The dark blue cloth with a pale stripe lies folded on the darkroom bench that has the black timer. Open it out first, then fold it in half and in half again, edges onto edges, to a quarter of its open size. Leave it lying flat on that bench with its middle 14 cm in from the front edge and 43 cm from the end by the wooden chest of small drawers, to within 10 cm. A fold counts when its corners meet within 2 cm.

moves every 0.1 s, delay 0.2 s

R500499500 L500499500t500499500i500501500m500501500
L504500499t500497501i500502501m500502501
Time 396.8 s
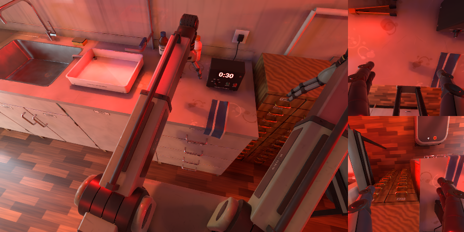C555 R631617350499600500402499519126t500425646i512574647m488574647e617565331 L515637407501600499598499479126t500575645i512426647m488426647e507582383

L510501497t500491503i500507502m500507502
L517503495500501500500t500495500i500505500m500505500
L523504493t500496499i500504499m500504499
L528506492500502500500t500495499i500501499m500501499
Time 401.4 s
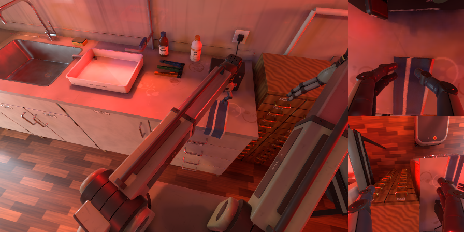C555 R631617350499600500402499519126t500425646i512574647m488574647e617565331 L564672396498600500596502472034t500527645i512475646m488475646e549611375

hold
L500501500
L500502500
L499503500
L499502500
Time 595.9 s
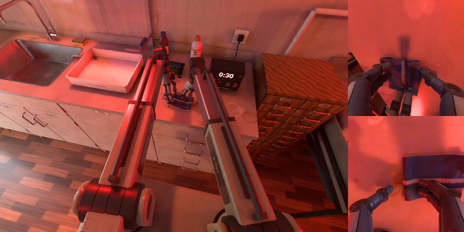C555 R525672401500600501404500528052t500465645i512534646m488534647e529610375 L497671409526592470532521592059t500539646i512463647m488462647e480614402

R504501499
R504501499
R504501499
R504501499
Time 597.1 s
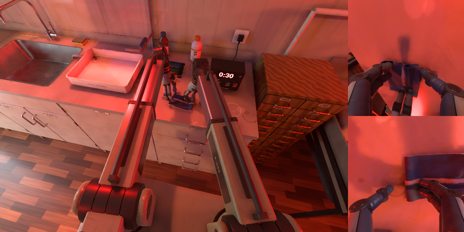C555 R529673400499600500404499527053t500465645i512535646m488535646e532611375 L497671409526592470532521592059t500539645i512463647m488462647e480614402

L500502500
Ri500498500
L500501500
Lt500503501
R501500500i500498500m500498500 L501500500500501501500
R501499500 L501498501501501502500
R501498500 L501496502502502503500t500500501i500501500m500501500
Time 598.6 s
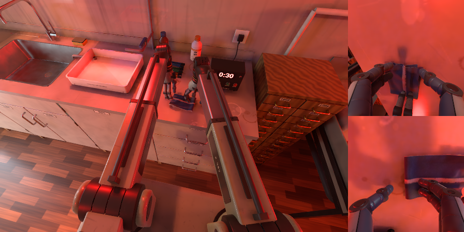C555 R529670400500600500404499527052t500465645i512533646m488534647e532609374 L496668410516596476536517592052t500535645i512467647m488466646e483610399

R500494498 L491499497507503505500t500495500i500504500m500504500
R500494498 L492499497507503505500t500499500i500501500m500501500
R500495498 L493499496506503504500t500496500i500504500m500503500
R500495499 L494500496506502504500t500499500i500501500m500501500
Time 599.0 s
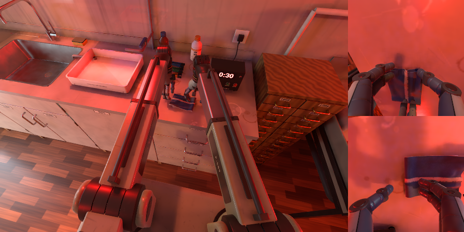C555 R529669399499600500404499527052t500465645i512534646m488534647e532607374 L493668409510598484538511592045t500531645i512470646m488468646e484608394

R500495498 L495501496506502504500t500495500i500503500m500504500
R500495498 L496503496506502504500t500499500i500501500m500501500
R500495498 L498506496505502504500t500496499i500504499m500504499
R500495499 L499507495505501504500t500502500i500500501m500501500
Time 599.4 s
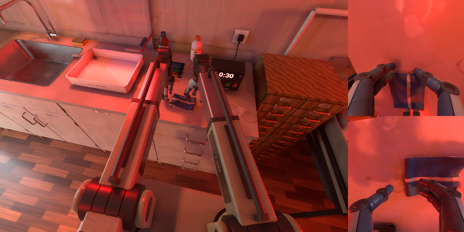C555 R529667399499600500404499527052t500465645i512534646m488534647e532606373 L491668408504600491541506591039t500528645i512472646m488471646e485608389

R500496499 L499507495504501503500
R500497499 L499506496503501502500t500502501i500499501
hold
R500498499
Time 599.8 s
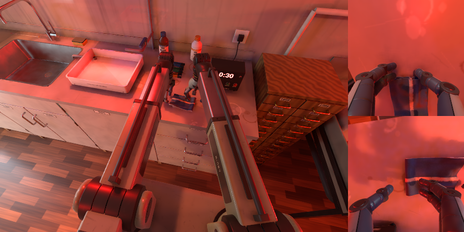C555 R529666398499600500404499527052t500465645i512534646m488534647e532605373 L490671407500600497542503591039t500529645i512472647m488472646e486610384

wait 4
L501499499
L501500499
L502500499
hold
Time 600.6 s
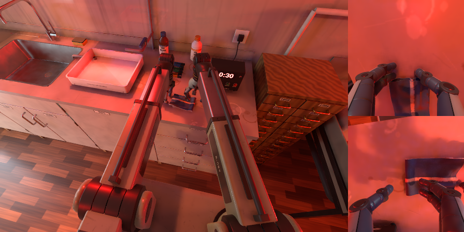C555 R529665398499600500404499527052t500465645i512534646m488534647e532605373 L490672407500600497542503591039t500529646i512472647m488472646e486611383

L502500499
L502500499
L503500499
L504500499
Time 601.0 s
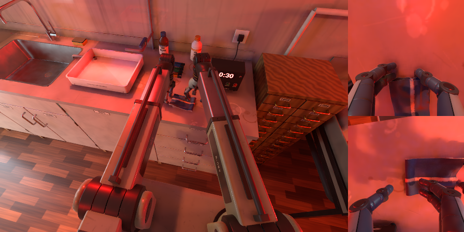C555 R529665398499600500404499527052t500465645i512534646m488534647e532605373 L491672406500600497542503591039t500529646i512472647m488472646e487611383

L504500499
L504500499
L504501499
L505501499
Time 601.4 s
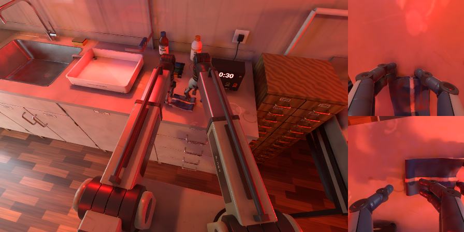C555 R529665398499600500404499527052t500465645i512534646m488534647e532605373 L492672406500600497542503591039t500529646i512472647m488472646e488611382

L505500498
L505500498t500501500
L504500498
L503500499
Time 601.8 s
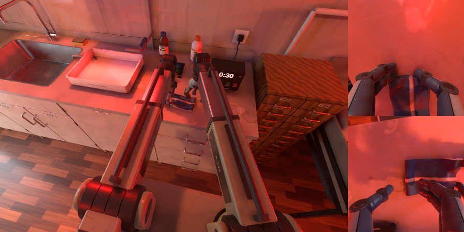C555 R529665398500600500404499527052t500465645i512534646m488534647e532605373 L493672406500600498542502591039t500528645i512472647m488472646e489611382

L503500499
Lt500501500
Lt500502500
hold
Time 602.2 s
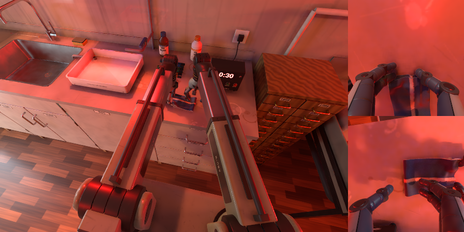C555 R529665398500600500404499527052t500465645i512534646m488534647e532605373 L494672406500600498542502591039t500528645i512472647m488472646e490611382

hold
R500502500
R500504499 Lt500501501
R500507499
R501508499
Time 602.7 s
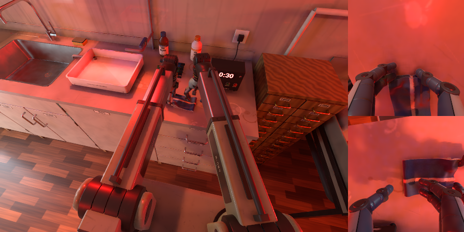C555 R529666398499600500404499527052t500465645i512534646m488534647e532605373 L495672405500600498542502591040t500529645i512472647m488472646e490611382

R501509499
R501509499
R501508498 Lt500502501
R501507498
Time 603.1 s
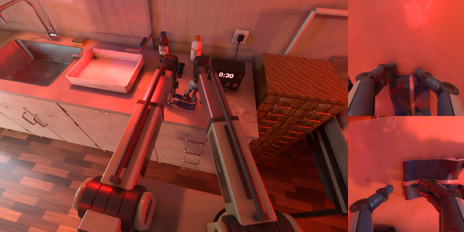C555 R529669398499600500404499527052t500465645i512534646m488534647e532607373 L495672406500600498542502591039t500529645i512472647m488472646e490611382

hold
hold
hold
Lt500502500
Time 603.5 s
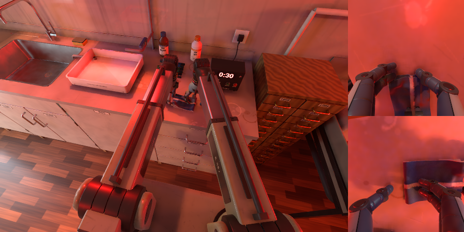C555 R529671397499600500404499527052t500465645i512534646m488534647e532610372 L495672406500600498542502591039t500529646i512472647m488472646e490611382

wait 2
R500500500
R500501500
R500502500
R500502500
R500502500
R500502500
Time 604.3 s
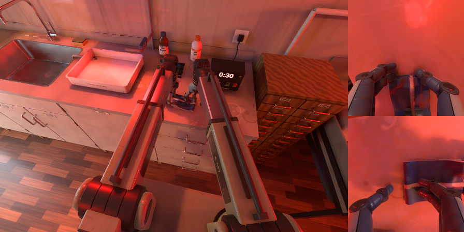C555 R529672397500600500404499527052t500465645i512534646m488534647e532610372 L495672405500600498542502591039t500529645i512472647m488472646e490611382

R500502500
R500502500
R500502500
hold
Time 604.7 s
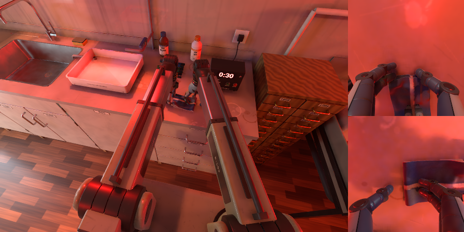C555 R529673397499600500404499527052t500465645i512534646m488534647e532611372 L495672405500600498542502591040t500529645i512472647m488472646e490611382

Ri500501501
hold
R501502500500500499500i500502501
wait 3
L501500500
Ri500502501 L502500500
R500501500i500503501m500500501 L503500500
L504500500
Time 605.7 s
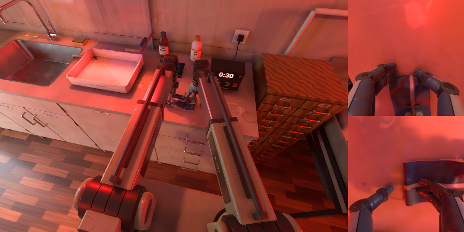C555 R529673398499600501404499527052t500465645i512534646m488534646e532611372 L495672406500600498542502591040t500529645i512472647m488472646e490611382

L504500500
L504500499
L504500499
L504500499
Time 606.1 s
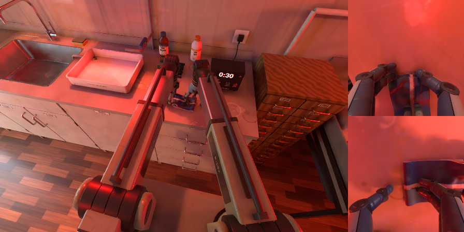C555 R529673398499600501404499527052t500465645i512534647m488534647e532611372 L496672405500600498542502591040t500529645i512472647m488472646e491611382

L504500499t500500501
Ri500503500 L503500499
L503500499
L503500500
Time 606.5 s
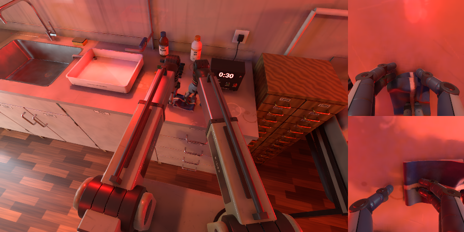C555 R529673398500600501404499527052t500465645i512534647m488534647e532611372 L497672405500600498542502591040t500530646i512472647m488472646e492611382

L503500500
Ri500502500m500501500 L503500500
Lt500500499
hold
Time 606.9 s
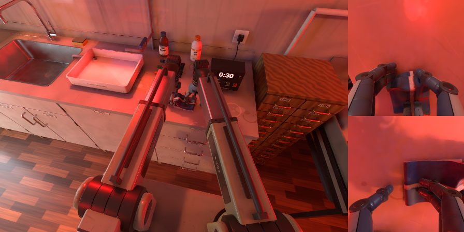C555 R529673398500600501404499527053t500465645i512535647m488534647e532611372 L498672405500600498542502591040t500529646i512472647m488472646e493611381

hold
hold
Ri500501501 L500498500
L500497500
L501496499
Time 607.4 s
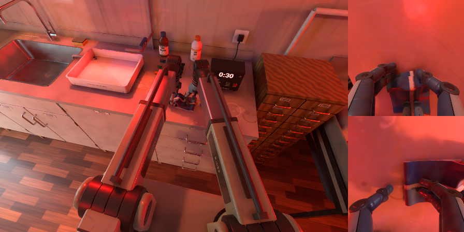C555 R529673398500600501404499527053t500465645i512535646m488535647e532611372 L498672405500600497542502591039t500529645i512472647m488472646e493611381

L502496499
L504497499
L505498499
Ri500501500 L506499499
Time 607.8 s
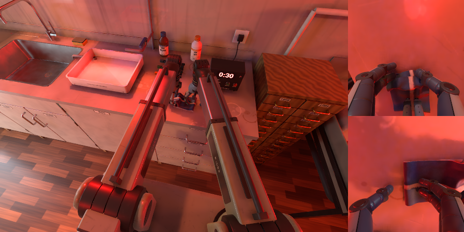C555 R529673398500600501404499527053t500465645i512535647m488535647e532611372 L499671405500600497542502591039t500529645i512472647m488472646e494610381

L506499499
L505500499
L504501500
hold
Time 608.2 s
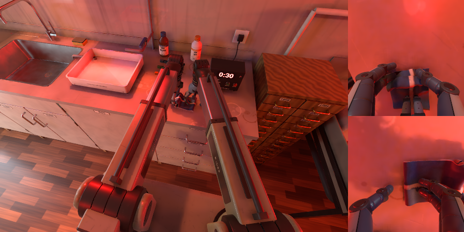C555 R529673398500600501404499527053t500465645i512535647m488535647e532611372 L501671404500600497542502591039t500529645i512472647m488472646e495610381

hold
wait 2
L500501499
L500502499
L500503500
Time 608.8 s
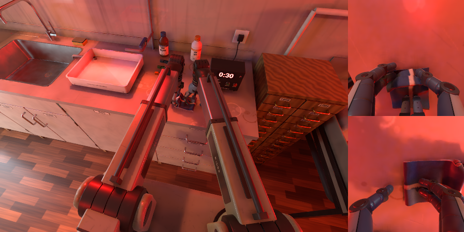C555 R529673398500600501404499527053t500465645i512535646m488534647e532611372 L501671404500600497542502591039t500529645i512472647m488472646e496610381

L500503500
hold
Ri500500501m500500499
Rm500500499 Lt500501501
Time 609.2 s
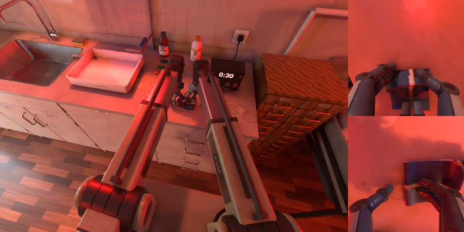C555 R529673398500600501404499527053t500465645i512535647m488535647e532611372 L501672404500600498542502591039t500528645i512472647m488472646e496611381

Rm500501500
Rm500500501
R501502500i500501500
Lt500501501
hold
R500501500
L500503500
hold
R501502500
hold
R501501500 L500502500
R502501500
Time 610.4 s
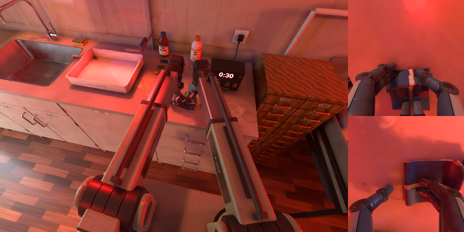C555 R529673398500600501404499527053t500465645i512535647m488534647e532611372 L501672404500600498542501591039t500528645i512472647m488472646e496611381

Lt500502501
R503500499i500500501
R504501499i500499500
R505501499
R505501499
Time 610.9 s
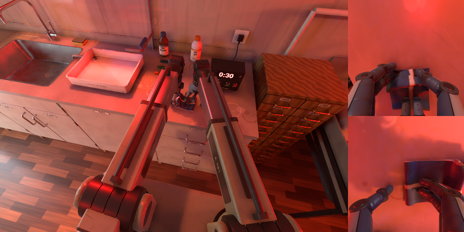C555 R530673397500600501404499527053t500465645i512536647m488535647e533611372 L501672404500600498542502591039t500528646i512472647m488472646e496611381

R505501499
R505500499i500499500
R505501499m500498500
R505501499i500498500
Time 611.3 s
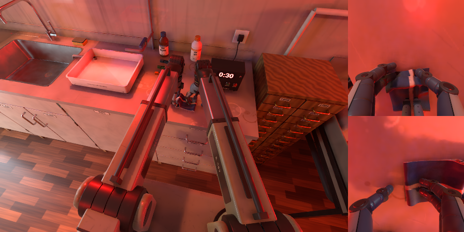C555 R531673397500600501404499528053t500465645i512535647m488535647e534611371 L501672404500600498542502591039t500528646i512472647m488472646e496611381

R504501499
R505500499 Lt500503500
R505501499m500497499
R505501499
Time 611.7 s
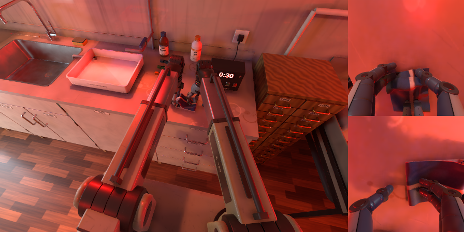C555 R532673397500600501404499527053t500465645i512535647m488535647e535611371 L501672404500600498542502591039t500528646i512472647m488472646e496611381

R504501500
R503500500
Ri500498500m500499500
R502500500 L500503500t500502501
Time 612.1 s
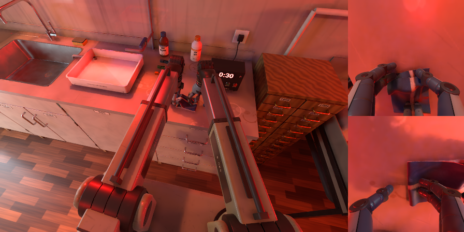C555 R534673397500600501404499527052t500465645i512535647m488533646e536611371 L501672404500600498542502591040t500529645i512472647m488472646e496611381

Rm500500501 L500502500
hold
hold
hold
L500499500
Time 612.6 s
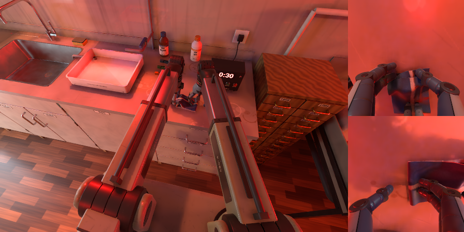C555 R534673397500600500404500527052t500465645i512534647m488534647e537611371 L501672404500600498542502591039t500529645i512472647m488472646e496611381

Rm500501500 L499499500t500503501i500500499
L498498501
L498496501t500502501
L499495501i500499500
L500493500i500498500m500499500
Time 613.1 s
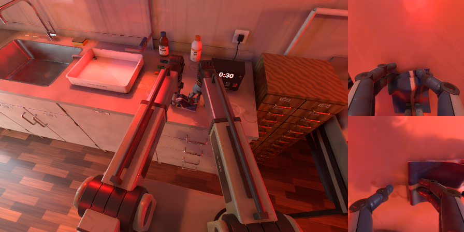C555 R534673396500600500404500527052t500465645i512534647m488534647e537611371 L501671404500600498542502591041t500531646i512473646m488472646e495611381

L501493500t500499499
Rm500501500 L503493499m500498500
L505493499500501500500
L507493498
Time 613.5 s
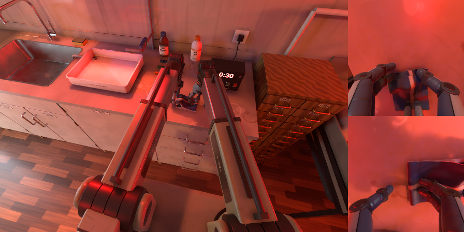C555 R534673396500600500404500527052t500465645i512534647m488534647e537611371 L501669404500600497542502591043t500531646i512471646m488472646e495609381

L508495498500501500500
Ri500499500 L508498498500501500500
Rm500501500 L508500499
L507501499500501500500
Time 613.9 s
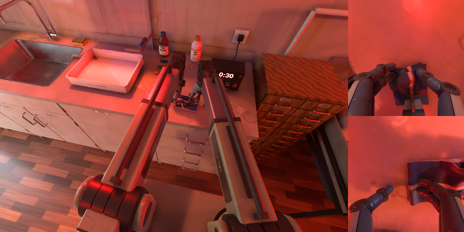C555 R534673396500600500404500527052t500465645i512534647m488534647e537611371 L503668404500600497543502590043t500531645i512471646m488470646e497607381

L504502499
Rm500502500 L501504499
L498505500
Ri500500499 L496506500
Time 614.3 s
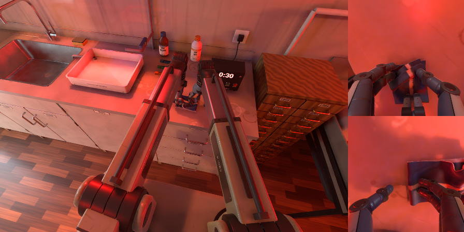C555 R534673396500600500404500527052t500465645i512534647m488534646e537611371 L505668403500600497544502590043t500531645i512471646m488470646e499608380

L495505501
Rm500501501 L495504501
L496503501
Ri500500501 L497502500
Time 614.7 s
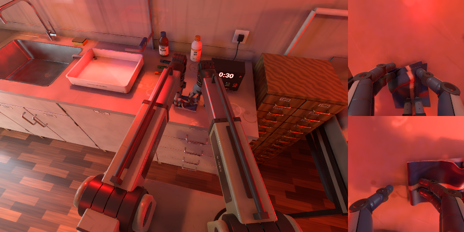C555 R534673396500600500404500527053t500465645i512534646m488535646e537611371 L504670404500600497544502590043t500531645i512471646m488470646e498609380

L498501500
Rm500501500
hold
L500500500
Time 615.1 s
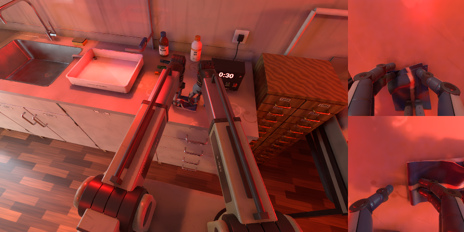C555 R534673396500600501404500527053t500465645i512534647m488535647e537611371 L503671404500600497544502590043t500531645i512471646m488470646e497610380

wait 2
L500501500
L499502500
L499502500t500501500
Rm500500501 L499502500
L499503500
Lt500501501
L499502500
Rm500500499
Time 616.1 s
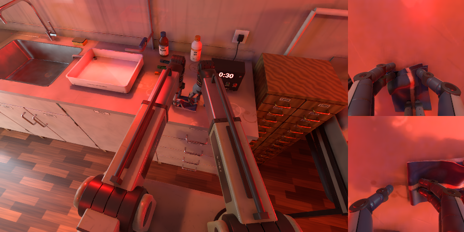C555 R534673397500600501404500527052t500465645i512534647m488534647e536611371 L503672404500600498544502590043t500531645i512471646m488470646e497611380

hold
hold
L499503500
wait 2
R499498500500499500500
R499496499m500500501
R498494499500498500500
R497493498
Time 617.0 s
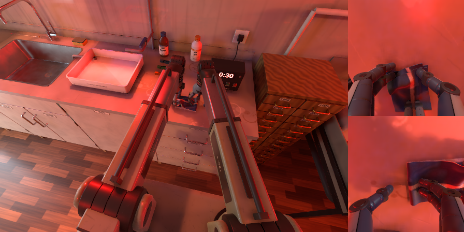C555 R534672396500600500404500527052t500465645i512534647m488534646e536611371 L503672404500600498545501590043t500531645i512471646m488470646e497611380

R496495498500498500500
R496496496500498500500
R495498494500498500500
R494498492500498500500
